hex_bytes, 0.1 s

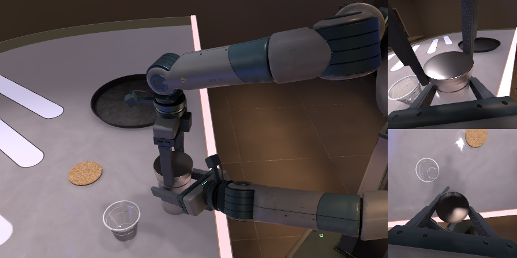R -65 639 661, -1 100 0, 20 0 98, 98. L -82 714 675, -65 42 63, 69 0 72, 85. Camera 790, -2 62 78, 100 3 0

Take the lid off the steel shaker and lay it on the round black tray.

8018027F38008008005098008008008008008006A3
